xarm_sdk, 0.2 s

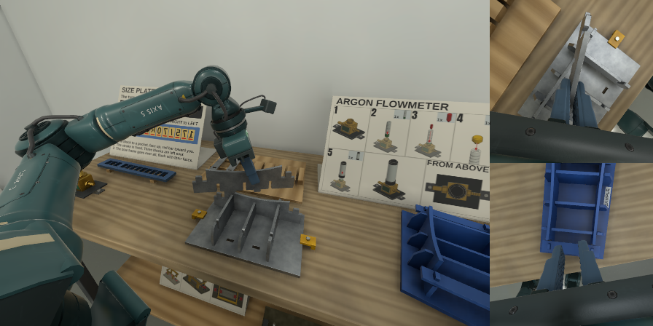R 453 -172 175, 35 10 -93, 27 -96 -1, 20. L 422 239 131, 23 -28 -93, -78 -63 -1, 6. Base. Head 34 28. Camera 105 51 366, 73 49 -48, 56 -83 0
right.set_servo_cartesian([453.1, -171.8, 174.8, -179.7, -21.3, 15.8])
right.set_gripper_position(154)
left.set_servo_cartesian([422.1, 238.9, 131.1, -179.4, -21.2, -51.3])
left.set_gripper_position(46)
base.move(0.0, 0.0, 0.0)
head.move(33.7, 28.5)

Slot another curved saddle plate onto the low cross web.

right.set_servo_cartesian([452.8, -171.9, 175.0, -179.7, -21.3, 15.8])
left.set_servo_cartesian([391.7, 221.0, 131.1, -179.9, -21.2, -60.6])
left.set_gripper_position(0)
base.move(-0.1, 0.0, 0.0)
